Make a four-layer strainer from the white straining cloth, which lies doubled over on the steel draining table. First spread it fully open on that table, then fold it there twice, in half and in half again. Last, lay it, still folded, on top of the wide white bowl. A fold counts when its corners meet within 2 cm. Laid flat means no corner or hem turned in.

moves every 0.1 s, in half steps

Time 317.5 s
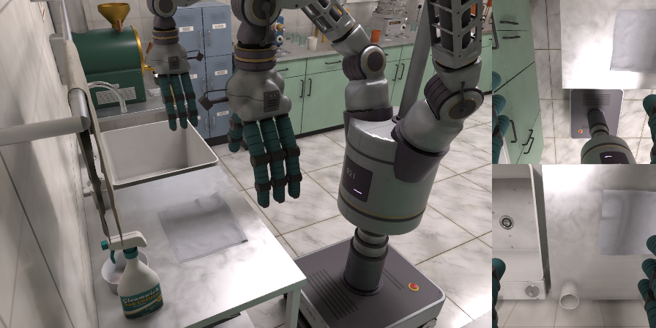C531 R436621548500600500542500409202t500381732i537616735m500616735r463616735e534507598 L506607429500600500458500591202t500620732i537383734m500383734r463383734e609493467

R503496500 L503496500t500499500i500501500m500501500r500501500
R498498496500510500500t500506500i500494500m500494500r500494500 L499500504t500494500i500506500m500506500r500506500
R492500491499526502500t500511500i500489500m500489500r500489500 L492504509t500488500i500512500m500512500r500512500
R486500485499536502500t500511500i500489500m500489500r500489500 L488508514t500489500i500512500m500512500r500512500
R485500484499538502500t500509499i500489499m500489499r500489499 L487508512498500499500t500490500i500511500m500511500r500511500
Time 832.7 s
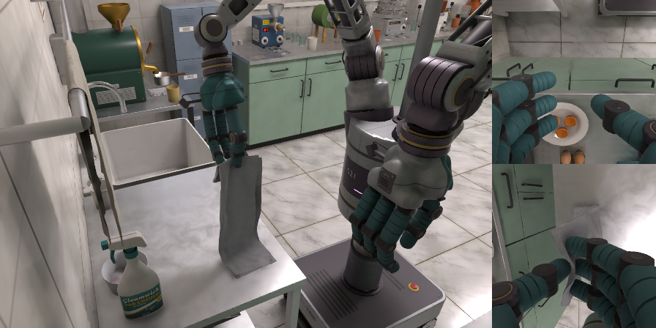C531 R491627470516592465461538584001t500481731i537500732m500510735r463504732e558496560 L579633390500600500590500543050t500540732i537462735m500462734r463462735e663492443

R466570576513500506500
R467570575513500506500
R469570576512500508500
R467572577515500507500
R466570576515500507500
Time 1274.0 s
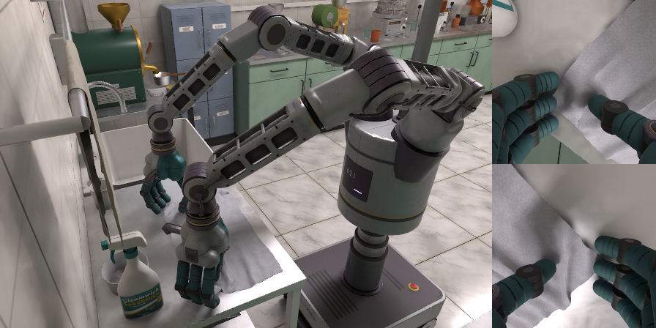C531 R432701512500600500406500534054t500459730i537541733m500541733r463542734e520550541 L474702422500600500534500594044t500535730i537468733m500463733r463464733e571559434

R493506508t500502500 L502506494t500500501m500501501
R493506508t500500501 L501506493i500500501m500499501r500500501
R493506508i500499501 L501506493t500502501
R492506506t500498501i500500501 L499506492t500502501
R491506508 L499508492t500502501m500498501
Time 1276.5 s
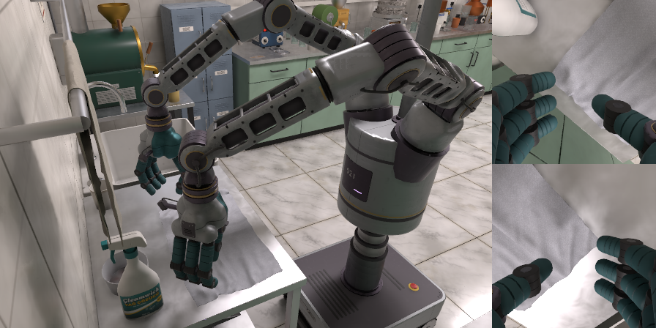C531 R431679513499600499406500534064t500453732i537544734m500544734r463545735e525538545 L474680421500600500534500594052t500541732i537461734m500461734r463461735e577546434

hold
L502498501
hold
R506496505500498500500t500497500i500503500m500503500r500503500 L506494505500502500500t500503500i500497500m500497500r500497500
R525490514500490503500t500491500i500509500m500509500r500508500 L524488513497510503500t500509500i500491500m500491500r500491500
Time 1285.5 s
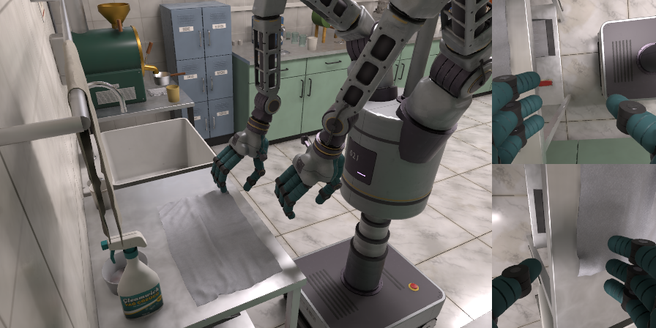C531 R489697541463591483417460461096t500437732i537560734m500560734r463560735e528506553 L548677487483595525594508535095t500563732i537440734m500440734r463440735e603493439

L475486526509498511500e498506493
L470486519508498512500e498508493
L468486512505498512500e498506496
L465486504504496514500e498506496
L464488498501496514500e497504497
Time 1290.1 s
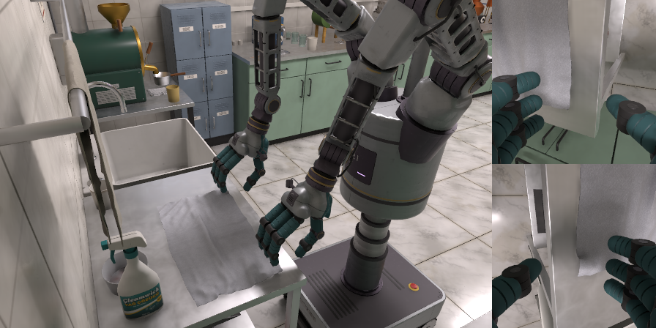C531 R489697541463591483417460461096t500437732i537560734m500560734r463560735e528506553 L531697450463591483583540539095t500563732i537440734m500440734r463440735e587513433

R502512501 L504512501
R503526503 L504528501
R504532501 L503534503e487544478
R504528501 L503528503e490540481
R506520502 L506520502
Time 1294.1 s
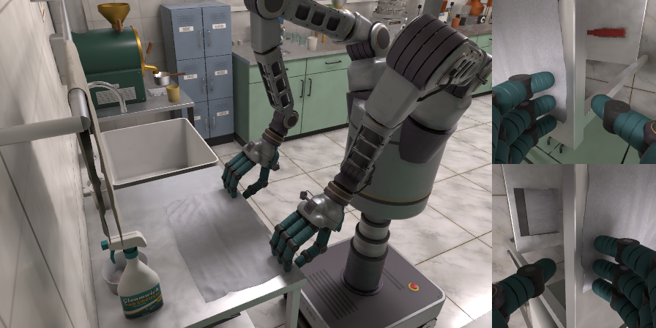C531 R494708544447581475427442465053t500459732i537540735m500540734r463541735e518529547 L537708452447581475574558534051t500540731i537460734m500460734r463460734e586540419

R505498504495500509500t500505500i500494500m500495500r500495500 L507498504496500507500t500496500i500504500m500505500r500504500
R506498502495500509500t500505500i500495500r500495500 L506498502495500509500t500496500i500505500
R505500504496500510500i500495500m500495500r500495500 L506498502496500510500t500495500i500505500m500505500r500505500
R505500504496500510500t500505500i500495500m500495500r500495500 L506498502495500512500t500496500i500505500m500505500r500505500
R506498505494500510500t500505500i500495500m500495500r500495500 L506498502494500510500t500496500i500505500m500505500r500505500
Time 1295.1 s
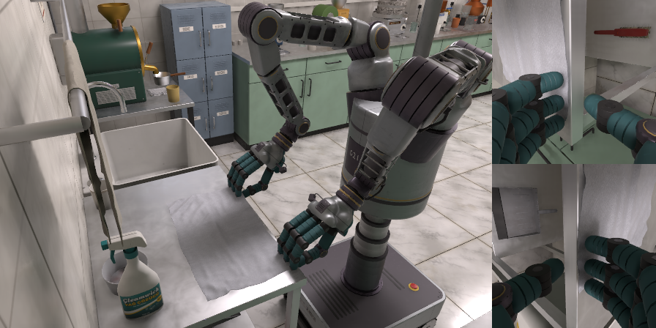C531 R496707545434568469438427471030t500470732i537528735m500528734r463529735e513548543 L540708453434568469562573529028t500529731i537473735m500473735r463473734e585557414

R506500505493500515500t500504500i500494500m500496500r500495500 L507500504493500515500t500499500i500501500m500501500r500501500
R506500505491500516500i500495500 L507500504491500516500t500496499i500502499m500502499r500502499
R506500505491500516500t500503500i500496500m500496500r500496500 L507500504491500516500t500497501i500504500m500504500r500503500
Rt500501500i500498500m500499500r500499500 L505498504495498512500t500499500i500502500m500502500r500501500
R503498503498500506500t500504499i500497499m500499499r500498499 Lt500496498i500503499m500503499r500503499
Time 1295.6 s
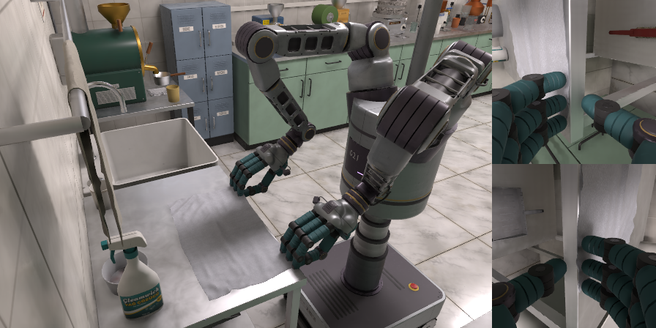C531 R497707546427559466446419475021t500474731i537523735m500524734r463524735e511562543 L541708453427559466553581526021t500526732i537477735m500477735r463477734e585571413

Rt500500501i500499500m500500501r500499500 L502498501499500502500t500499500i500501500m500501500r500499500
R502498501t500503499i500497499m500498500r500497499 Lt500497500i500502500m500502500r500501500
Rt500506498i500496499m500496499r500496499 Lt500494499i500503500m500503500r500503500
Rt500501500i500499500m500499500r500500501 Lt500500501i500501500m500501500r500501501
Rt500502500i500498500m500499500r500499500 Lt500500501i500501500m500501500r500500501
Rt500497502i500500501m500500501r500500501 Lt500503501m500499500
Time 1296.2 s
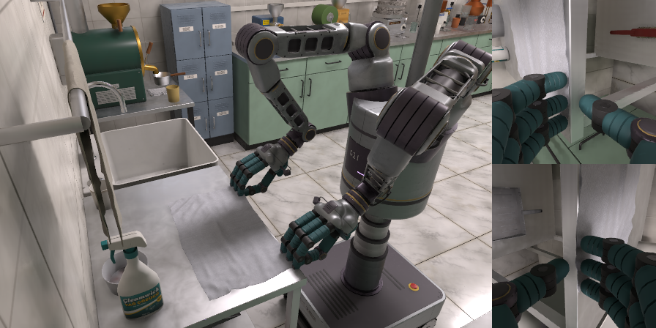C531 R497707546427558465447419475016t500478731i537522735m500522734r463522735e511563543 L541708453426558466553581525016t500523732i537478735m500478735r463478735e585572413

Rt500496501i500502500m500501500r500501500 Lt500503501i500499500m500498500r500499500
R502494501 L502492501
R502486501500500497500m500501500 L502486501500500497500t500502500i500498500r500499500
R497484500505500491500t500496500i500503500m500503500r500503500 L497482500505500488500t500505500i500496500m500496500r500496500e507442498
R494486500509500484500t500498500i500501500m500502500r500501500 L491484498511500478500t500502500i500499500m500499500r500499500e511402502
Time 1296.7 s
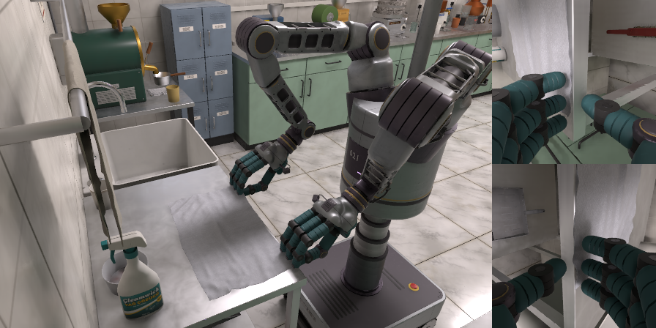C531 R496706546429562467444422473023t500473732i537524735m500524735r463524735e511558543 L540706453430563467557578527024t500527732i537475735m500475734r463476735e585567413

R494488495510500479500t500496500i500504500m500505500r500504500 L486486498514500472500t500506500i500494500m500494500r500494500e508382512
R494490492510500479500t500499500i500501500m500502500r500501500 L483488501514500472500t500501500i500499500m500499500r500498500
R492494493510500479500t500495500i500505500m500505500r500505500 L485492503511500475500t500507500i500494500m500494500r500493500
R494496495509500481500 L489496498511500478500i500495500m500495500
R496500499506500487500 L494498498507500485500r500495500
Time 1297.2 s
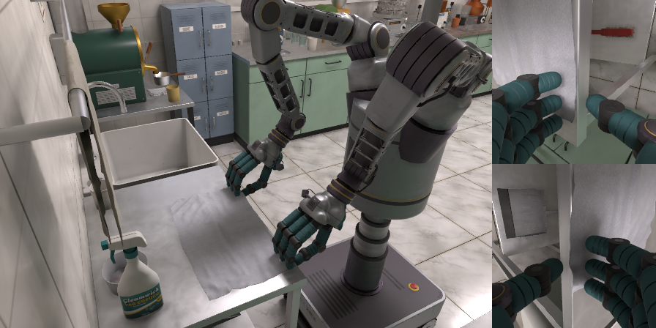C531 R495705544440575472432434468033t500468732i537529735m500529735r463529735e516537545 L537706452445579473571561534036t500534732i537469735m500469735r463469735e586543418

R500504500504500493500t500499500i500501500m500501500r500501500 L498502499505500491500t500501500i500499500m500499500r500499500
R502506501 L502506501t500501500i500499500m500499500
R500504500501502496500m500499500 L500506500503500497500
R502502501
R503500503501500498500t500502500i500498500m500498500r500497500 L503502500t500498500i500502500m500502500r500502500
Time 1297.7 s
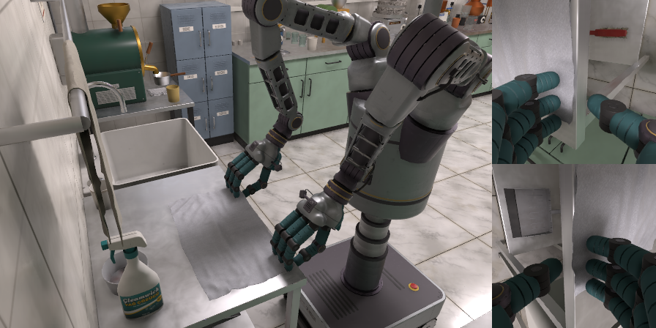C531 R495707544442577473430437468034t500468732i537530735m500530735r463531735e516534545 L537707452447581475573558535039t500535732i537467735m500467735r463467735e586540419

R503502503500500503500t500503499m500499499r500498499 L504502501499500502500t500497499m500501499
R505502504498500506500t500501500m500498500 L509502502496500507500t500498500m500501500
R506502505495500509500t500501500m500499500e491540489 L510504504495500512500i500501500r500501500
R509502505494500510500t500504499i500497499m500498500r500497500 L510502504494500513500t500497499i500503499m500502500r500503499
R509502505494500510500t500503500i500495499m500496500r500497500 L509502505494500513500t500496500i500505499m500503500r500505499
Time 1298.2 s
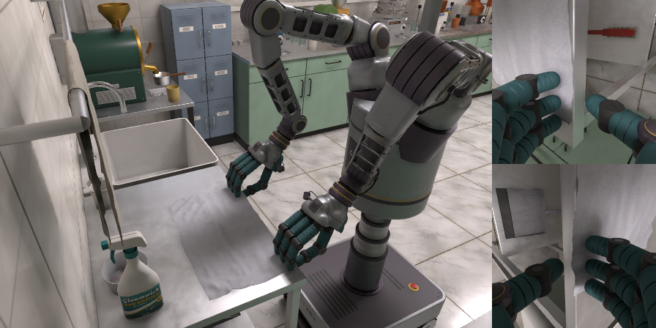C531 R495707544438573471434431470030t500471731i537528735m500529735r463529735e515541543 L538708452441576472569565532035t500532732i537469735m500469734r463469735e586547416

R508502507494500513500t500504500i500494500m500495500r500496500 L510500506493500515500t500495500i500506500m500505500r500506500
R506502505494500513500i500495500m500495500r500495500 L510500506491500516500m500505500r500505500
R506502505493500515500t500504500i500495500m500495500r500495500 L510500506491500519500t500496500i500505500m500505500r500505500
R506502505493500515500r500495500 L509502505490500521500t500496500i500506500m500505500r500506500
R508502507493500515500i500497499m500498499r500498499 L509502505489500522500m500505500r500505500
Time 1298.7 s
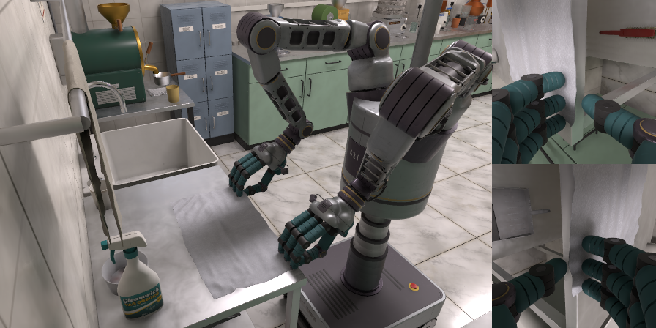C531 R496707545430563467443423473020t500476731i537523735m500524735r463524735e512554542 L540708453431564468558577527022t500526732i537476735m500476735r463475735e585563414

R506502505495500512500t500500501m500498499r500498499 L509502505491500516500t500498499i500502499m500501499r500502499
R505502504t500501499m500498499r500498499 Lt500499500i500502499m500501500r500503499
Rt500504498i500496499m500496499r500496499 Lt500498499i500503499m500501499r500503499
Rt500508497i500495499m500494499r500495499 Lt500495498i500504499m500503499r500504499
Rt500508498r500495499 Lt500492497i500506498m500505498r500506498
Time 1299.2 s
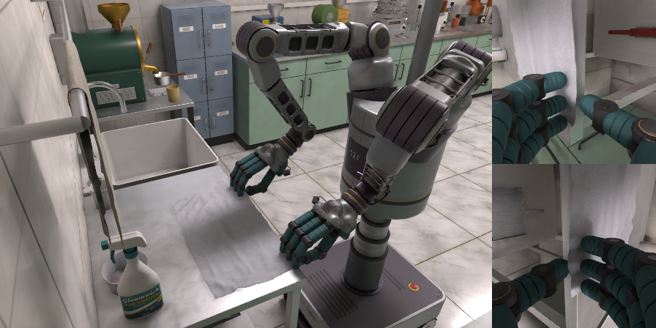C531 R496707545427560466446420475013t500480730i537521734m500521734r463522734e511561542 L540708453427559466554580525016t500522730i537478734m500478734r463478734e584571414

Ri500495499 L502498501m500505499
Rr500496499 Li500505499e505504497
Rt500499500 Lt500506503i500498501m500497502r500499501
Rt500497501i500497499 Li500498501m500498501
Rt500496502i500498500m500498500r500498500 Lt500506503i500499501m500499501
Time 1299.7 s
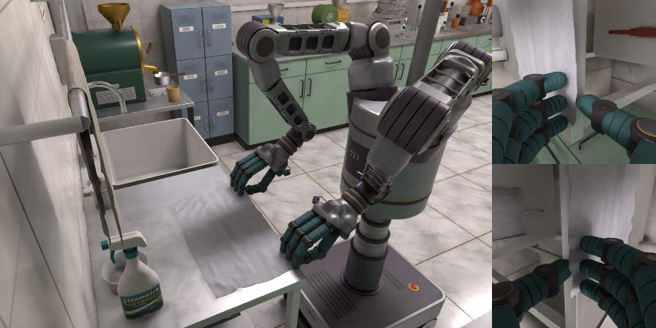C531 R496707545427559466446420475010t500483729i537520734m500520734r463521734e511561542 L540708453427559466554581525016t500522731i537478734m500478734r463478735e585572413

Rt500496502r500499500
Lr500501500
Rt500497501m500498500
Ri500498500 Li500502500
Lr500502500
Rr500499500 Lm500502500
Rm500498499 Li500502499
Lt500499500i500504499m500502500r500503499
R503498503500500500500t500502500i500497499m500497499r500497500 L503498503t500495500i500507499m500506499r500507499
R505496504499500502500t500505498i500495498m500495498r500495499 L505494504502500501500i500506500m500506500
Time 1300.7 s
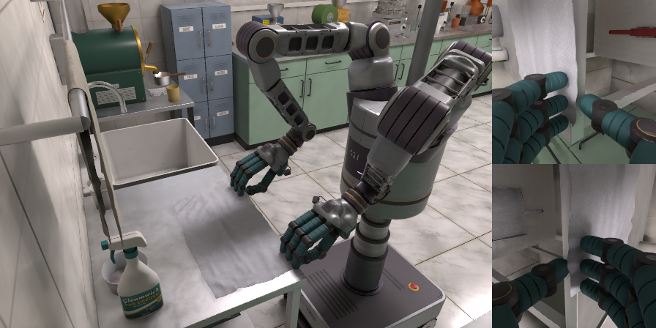C531 R497707546427559466446419475013t500479731i537520735m500520735r463521735e511561542 L540707453427559466554581525013t500521732i537480735m500480735r463480735e585571413

R506492505500500500500t500508497i500494498m500494498r500494498 L506492505501500498500t500495500i500506500m500506500
R506488505502500494500t500507497i500494498m500495498 L507490504502500494500t500495500i500506500m500506500r500506500
R505486504504500493500m500496499r500496499 L505488504504500493500t500495500i500507499m500507499r500506500
R502486501502500494500 L503486503502500494500t500495500i500507499m500507499r500506500
R502488501t500502500m500498500r500498500 L500490503t500495500i500507499m500506499r500507499
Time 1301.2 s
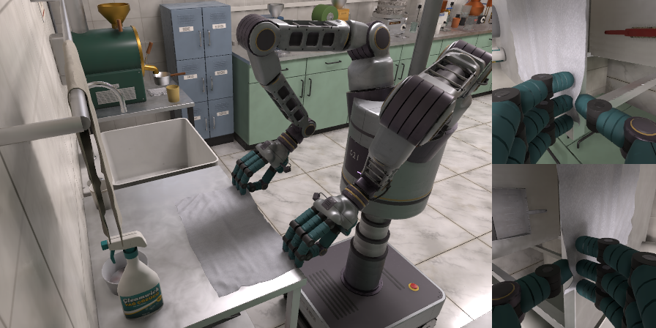C531 R498705546429562467443422474000t500486728i537514733m500515733r463515733e512556543 L541705454429563467557578526000t500515732i537488735m500487735r463488735e586566413

R502494501501500498500i500499500 L499494502501500498500t500495500i500506500m500506500r500506500
L500496500t500494500i500505500m500507499r500506500
Rt500502500i500498500m500498500r500499500 Lt500496498i500502499m500504498r500502499
Rm500497500r500499500 Lt500490496i500504498m500508497r500504498
Rt500502499r500498500 Lt500487494i500506497m500510496r500507497
Rt500503499i500499500m500496499 Lt500486494m500511496
Ri500499500
Rr500499500 L503500503
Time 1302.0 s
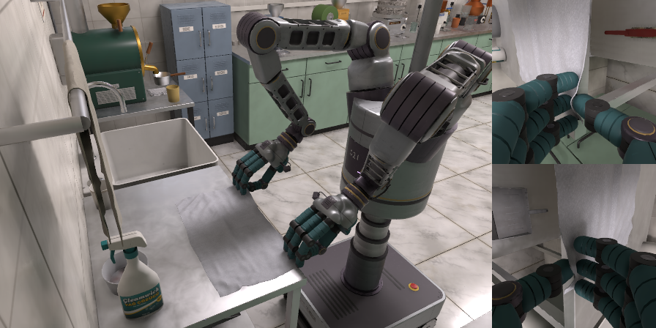C531 R498705546430563467443422473000t500487729i537512733m500515734r463512733e512555543 L541705454429563467557578527000t500513733i537495733m500486736r463495734e586564413

Ri500499500
hold
Rt500504499
hold
Ri500499500m500496499r500499500
Rm500495499
hold
Rt500504499i500499500r500499500
hold
Rm500494498
Rt500505498i500499500r500499500
hold
hold
Rr500499500
hold
hold
Ri500499500
hold
Rm500493498
hold
hold
Rt500506498
hold
hold
Rr500499500
hold
hold
Ri500499500
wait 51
R503490503502500494500 L505492504502500494500
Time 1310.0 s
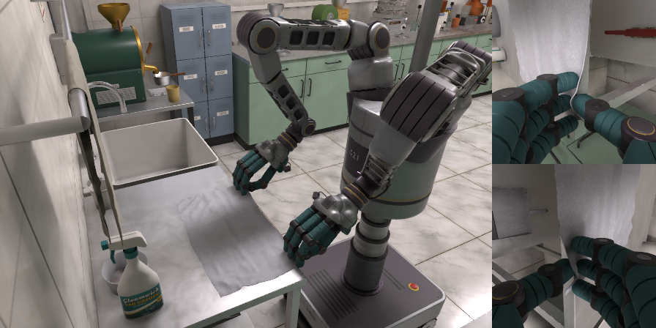C531 R498705546430563467443422473000t500488730i537508733m500515735r463509733e512555543 L541705454429563467557578527000t500513733i537495733m500486736r463495734e586565413

R506482505505500488500 L507482504505500488500
R510476506507500485500 L509476505507500485500
R515478507507500485500 L510476506509500484500
R516480509509500481500 L515478507509500481500i500501500
R518484510510500479500 L519480509510500479500
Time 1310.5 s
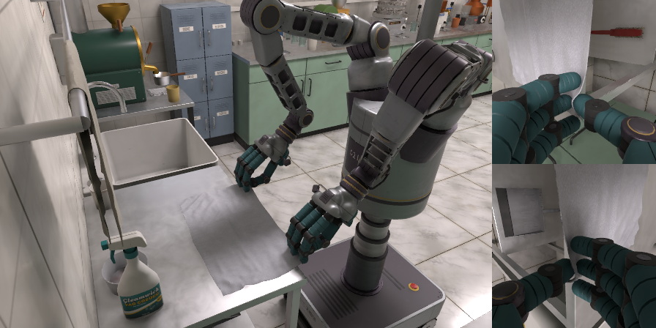C531 R500701547438573471434431469000t500488730i537508733m500515735r463509733e515538545 L544701455438573471566568531000t500513733i537498732m500486736r463498733e587548415

R521484513511500475500 L522482508511500478500
R522484514512500474500 L523484510512500474500
R521482516512500474500 L523484510512500474500
R521484513513500476500 L522484511511500475500t500488495
R519486511513500476500 L522486508511500475500
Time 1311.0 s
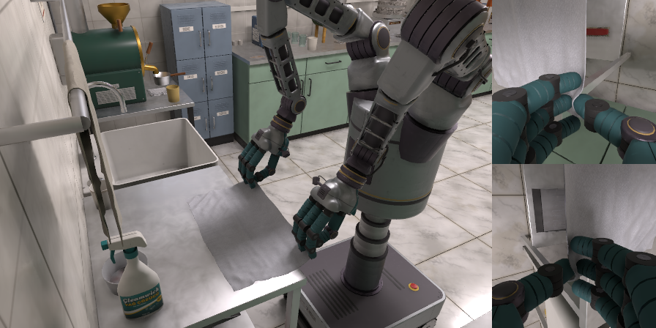C531 R506698551455587478422450463000t500488730i537507733m500515735r463509733e523516551 L550698458455586479578550537000t500513733i537498733m500486736r463498733e591526421

R518486510511500478500 L519486509511500478500
R515484510511500478500 L518484507511500478500e512436535
R512484508510500479500 L515484505510500479500
R503480503509500481500 L504480501509500481500
R493472499509502484500 L493472496507500482500
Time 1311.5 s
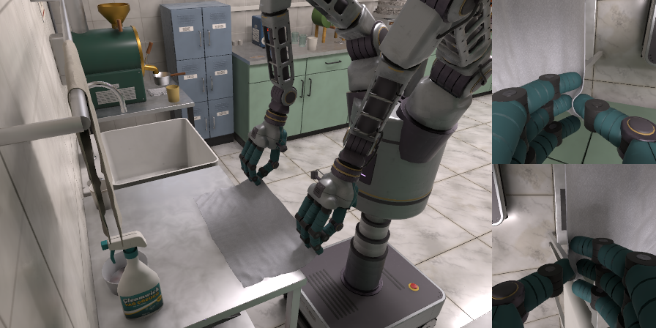C531 R510695552472595486414468460000t500488730i537507733m500515735r463509733e530502557 L554695459471595487586532540000t500513733i537498733m500486736r463498733e594510430

R480460493507500485500 L479460490506500484500
R471454488506500487500 L472454486505500485500e489430583
R472460489505500491500 L474460488505500488500e484446579
R477472490504500493500 L479472490502498491500e475462574
R482478490502500494500 L482478490501498493500e466472576
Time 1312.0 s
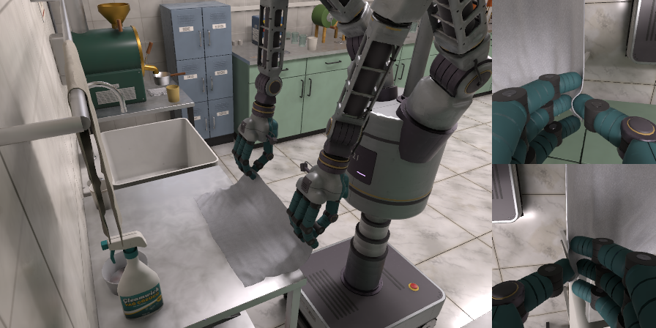C531 R505686550482598492411481458000t500488730i537508733m500515735r463509733e537491564 L549686457482598493589520542000t500512733i537498733m500486736r463498733e593494447

R481480491503500497500 L484480491501500493500e457474590
R484482494503500497500 L487484494501500493500e447480607
R487484494501500496500 L493494499501500493500e435492621
R487486494501500496500 L493494499498500493500e430500633
R485488495 L485484493e435504639
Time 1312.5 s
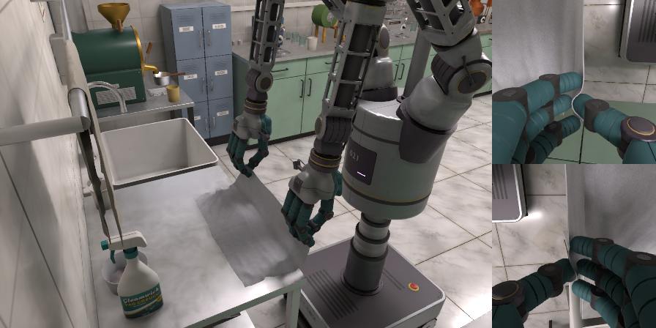C531 R501682548487599493410486458000t500488730i537507733m500515735r463509733e539488566 L545684456487599496590513542000t500512733i537498733m500486736r463498733e582489471

R488490495503500497500 L482482490497500497500e445510627
R490490496503500497500 L482486490497500497500
R490488494503500497500 L491490492498500496500
R482484490502500494500 L484486491499500492500
R465476483504500490500 L468480482502500489500
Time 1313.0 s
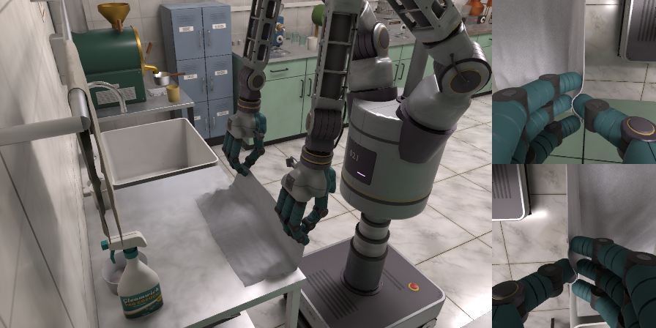C531 R497680546491600496410490458000t500488730i537507733m500515735r463509733e539488567 L540680453490599497590510542000t500512733i537498733m500486737r463498733e573491496

R447472478507500485500 L449474477504500483500
R437472472509500484500t500506498 L441474470506500481500
R446478471507500485500 L448480471504500483500
R472486484m500492498 L475490481
Rm500492497r500499500
